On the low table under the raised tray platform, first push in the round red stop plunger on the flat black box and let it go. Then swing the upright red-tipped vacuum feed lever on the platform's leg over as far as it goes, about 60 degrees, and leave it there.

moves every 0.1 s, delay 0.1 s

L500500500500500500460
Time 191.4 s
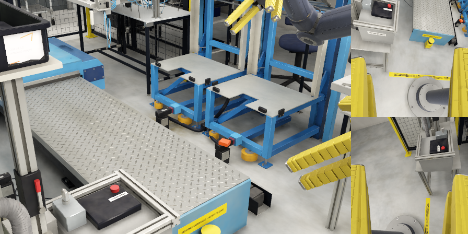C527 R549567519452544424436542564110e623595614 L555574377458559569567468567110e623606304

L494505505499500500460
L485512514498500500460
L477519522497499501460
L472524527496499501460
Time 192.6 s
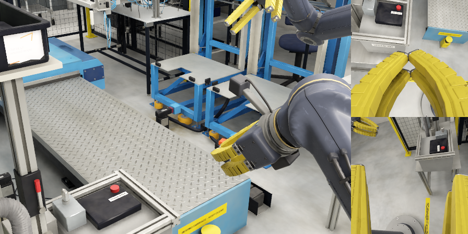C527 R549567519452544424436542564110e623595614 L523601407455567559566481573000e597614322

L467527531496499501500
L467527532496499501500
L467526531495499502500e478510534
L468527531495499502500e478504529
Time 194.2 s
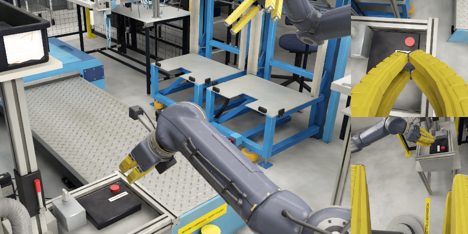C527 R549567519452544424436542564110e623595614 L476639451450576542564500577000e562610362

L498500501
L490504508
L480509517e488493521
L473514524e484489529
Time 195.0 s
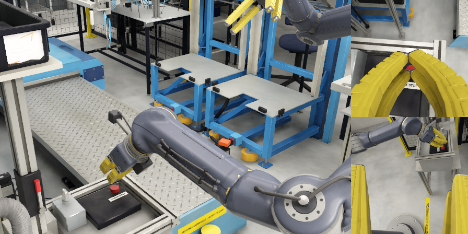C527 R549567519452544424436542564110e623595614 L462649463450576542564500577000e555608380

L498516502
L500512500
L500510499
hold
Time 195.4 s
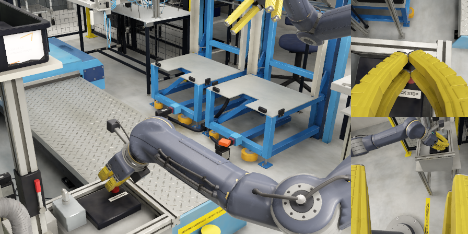C527 R550567519452544424436542564110e623595614 L461654464450575542564500577000e556610382

hold
L501491493499499500500
L501477486499498501540
L498466473499497502540
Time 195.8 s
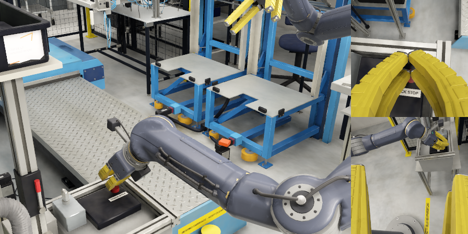C527 R549567519452544424436542564110e623595614 L461650461448575541563501578000e556609379

L496463466499497502540
L493465460499496502540
L491469456499496502540
L488473454499497502537
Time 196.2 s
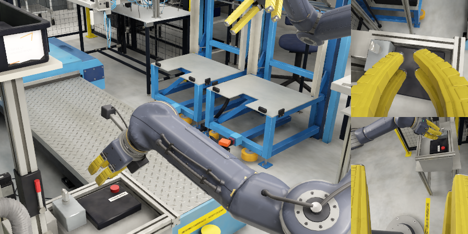C527 R549567519452544424436542564110e623595614 L459635444443574536558504581025e556602365

L485476454499497502500
L482479453499497502500
L479482455499497502500
L476487461499497502500
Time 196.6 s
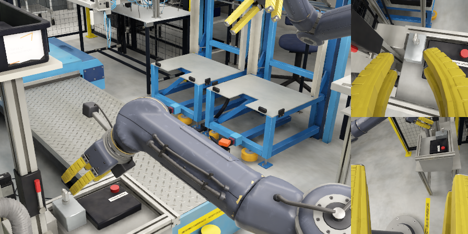C527 R549567519452544424436542564110e623595614 L451625424439572533554507584041e556595355

L475491469499497501500
L478495479499498501500
L483498488
L490499494
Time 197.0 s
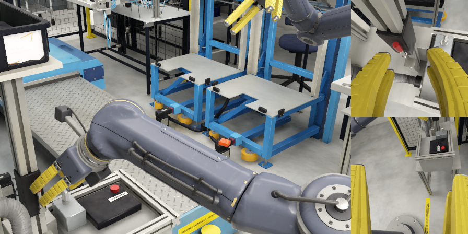C527 R549567519452544424436542564110e623595614 L442623414438572531552509585051e554591356

hold
hold
hold
L498506503500499500500
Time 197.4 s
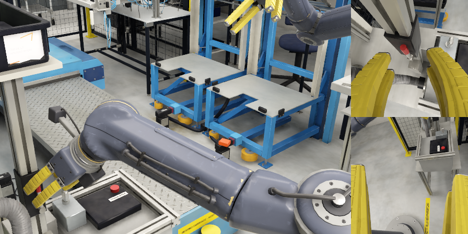C527 R549567519452544424436542564110e623595614 L441623414437572530552509585051e554591356

L495511507
L494512509500499500500
L496508508
L502504507e500506506
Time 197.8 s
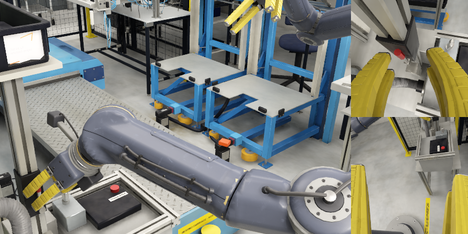C527 R549567519452544424436542564110e623595614 L439627417437572530551509586051e553592360

L508501509
L512501511
L515503512
L515506514
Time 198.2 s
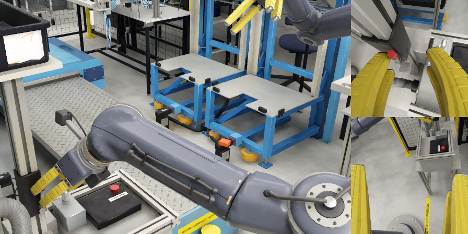C527 R549567519452544424436542564110e623595614 L443627421437572529550509586051e554594360

L513507513
L509507512
L507507510
L505507508
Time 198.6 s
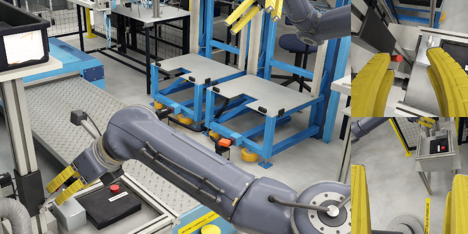C527 R549567519452544424436542564110e623595614 L448631426437572529550509586051e556598360

L503506505
L501504502
hold
hold
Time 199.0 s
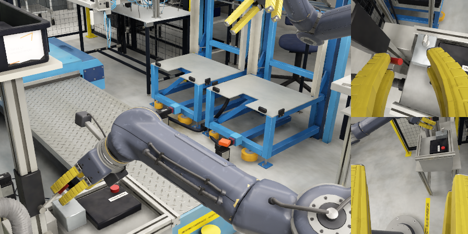C527 R549567519452544424436542564110e623595614 L449632427436572529550510586051e556599360

L504496497
L508489493500500499540
L516481490500500500540
L523477490500500500540
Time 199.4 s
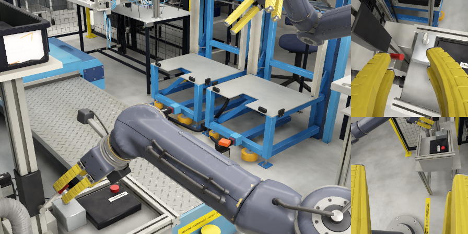C527 R549567519452544424436542564110e623595614 L452627425437572529550509586051e557598355

L531472489500500500540
L535468488500501499540
L534469488500501499540
L529474490
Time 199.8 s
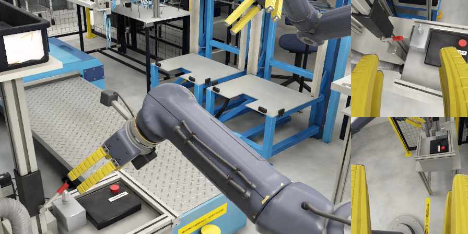C527 R549567519452544424436542564110e623595614 L467615420437572529550510586091e562593342

L522481493
L514486495
L507493497
hold
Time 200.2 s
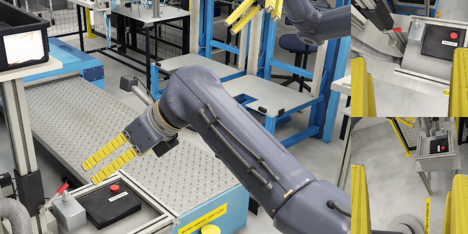C527 R549567519452544424436542564110e623595614 L473608418437572529551510586110e564589337

hold
hold
hold
hold
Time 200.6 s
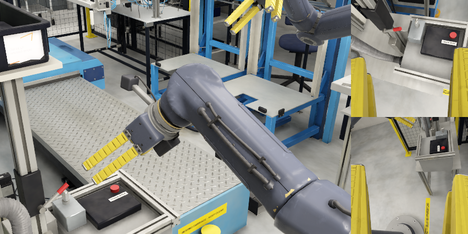C527 R549567519452544424436542564110e623595614 L474609418437572529551509586110e564589337

hold
hold
hold
hold
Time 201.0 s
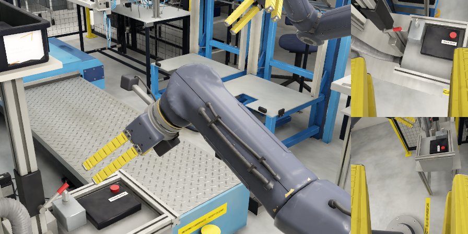C527 R549567519452544424436542564110e623595614 L474609418437572529551509586110e564589337

done
